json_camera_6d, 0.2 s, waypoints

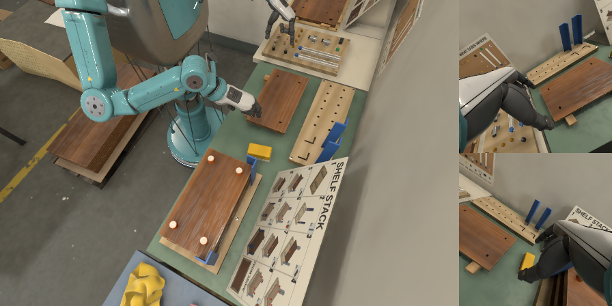R 51 -133 744, 19 24 95, 91 31 -26, 49, tips 16 3 124, 15 91 126, 6 43 74. L 192 -439 893, -4 63 77, -90 -36 24, 57, tips 15 1 125, 15 -99 126, 6 -44 74. Base. Camera 808, -6 -45 -89
{"right": {"position": [0.051, -0.133, 0.744], "rotation": [0.359, -0.919, 0.161, 0.915, 0.312, -0.257], "gripper": 0.049, "thumb": [0.016, 0.003, 0.124], "index": [0.015, 0.091, 0.126], "middle": [0.006, 0.043, 0.074]}, "left": {"position": [0.192, -0.439, 0.893], "rotation": [-0.430, 0.688, -0.585, -0.902, -0.358, 0.242], "gripper": 0.057, "thumb": [0.015, 0.001, 0.125], "index": [0.015, -0.099, 0.126], "middle": [0.006, -0.044, 0.074]}, "base": [0.000, 0.000, 0.000]}

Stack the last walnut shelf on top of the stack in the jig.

{"right": {"position": [0.065, -0.126, 0.768], "rotation": [0.374, -0.914, 0.158, 0.910, 0.329, -0.253], "gripper": 0.049, "thumb": [0.015, 0.003, 0.124], "index": [0.015, 0.092, 0.126], "middle": [0.006, 0.043, 0.073]}, "left": {"position": [0.211, -0.429, 0.913], "rotation": [-0.437, 0.685, -0.583, -0.898, -0.364, 0.246], "gripper": 0.050, "thumb": [0.015, -0.002, 0.125], "index": [0.015, -0.089, 0.125], "middle": [0.006, -0.044, 0.074]}, "base": [0.000, 0.000, 0.000]}
